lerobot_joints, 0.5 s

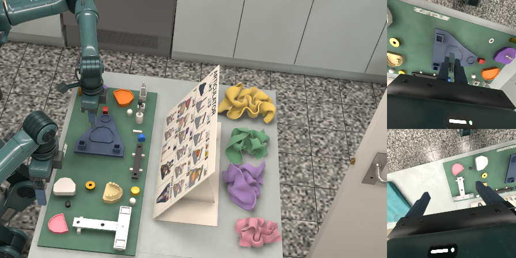R joints 106 67 -75 111 -72 116 -132, 373 -321 263, 0 0 -100, 0 100 0, 110. L joints 102 22 -97 101 -80 86 -102, 424 41 123, 0 0 -100, -1 100 0, 13. Torso joints 377. Base. Camera 672 -1226 1543, 4 66 -75, 99 6 10
{"right_j1.pos": 106.5, "right_j2.pos": 67.3, "right_j3.pos": -75.0, "right_j4.pos": 110.5, "right_j5.pos": -72.1, "right_j6.pos": 115.6, "right_j7.pos": -131.9, "right_grip.pos": 100, "left_j1.pos": 101.5, "left_j2.pos": 22.4, "left_j3.pos": -96.6, "left_j4.pos": 100.7, "left_j5.pos": -80.0, "left_j6.pos": 86.1, "left_j7.pos": -102.0, "left_grip.pos": 12, "t1.pos": 377.3, "forward.pos": 0.0, "left.pos": 0.0, "turn_left.pos": 0.0}

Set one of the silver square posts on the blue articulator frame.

{"right_j1.pos": 106.5, "right_j2.pos": 67.3, "right_j3.pos": -75.0, "right_j4.pos": 110.5, "right_j5.pos": -72.1, "right_j6.pos": 115.5, "right_j7.pos": -131.9, "right_grip.pos": 100, "left_j1.pos": 99.6, "left_j2.pos": 15.4, "left_j3.pos": -97.0, "left_j4.pos": 101.3, "left_j5.pos": -81.7, "left_j6.pos": 83.9, "left_j7.pos": -94.6, "left_grip.pos": 0, "t1.pos": 377.3, "forward.pos": -0.1, "left.pos": -0.2, "turn_left.pos": 0.0}
